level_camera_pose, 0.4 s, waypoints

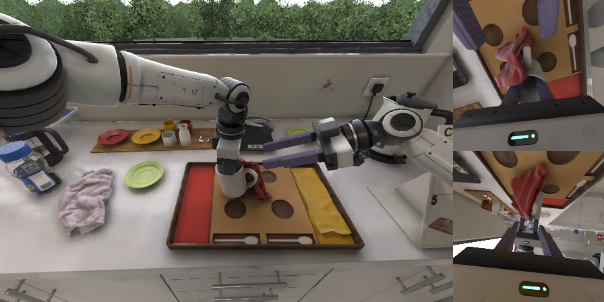R 107 293 345, -90 40 15, -16 1 -99, 56. L 13 399 356, 1 100 0, -16 0 -99, 36. Base. Head -3 39. Camera 466, 0 63 78, 100 0 0
R527573336410540515484501401056 L503600339501600500484500401036 B500500500 E500500

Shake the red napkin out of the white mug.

R522574337409539515484500401050 L503600339501600500484500401070
